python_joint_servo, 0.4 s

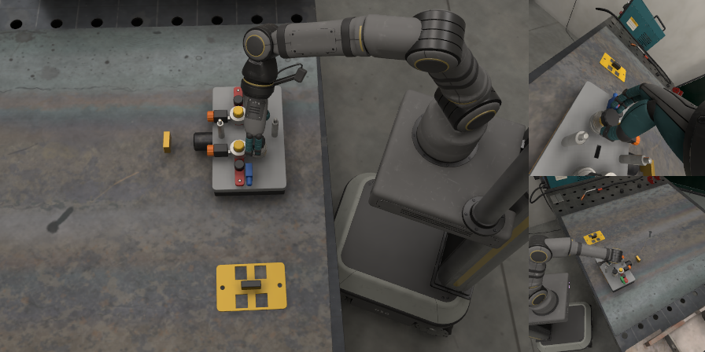R joints -43 24 -35 98 54 71 -110, 435 203 105, 0 0 -100, -12 99 0, 36, tips 13 15 105, 21 64 105, 5 64 105. Torso joints 505. Base. Camera 216 764 1215, 14 -40 -91, -93 -35 1
arm.servo_j([-0.752, 0.416, -0.618, 1.707, 0.950, 1.243, -1.911])
arm.gripper.move(0.036)
arm.move_thumb(0.013, 0.015, 0.105)
arm.move_index(0.021, 0.064, 0.105)
arm.move_middle(0.005, 0.064, 0.105)
torso.move(0.505)
base.move(0.000, 0.000, 0.000)

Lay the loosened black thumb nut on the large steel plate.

arm.servo_j([-1.049, 0.091, -0.711, 2.077, 0.713, 0.504, -0.997])
arm.gripper.move(0.037)
arm.move_thumb(0.013, 0.014, 0.105)
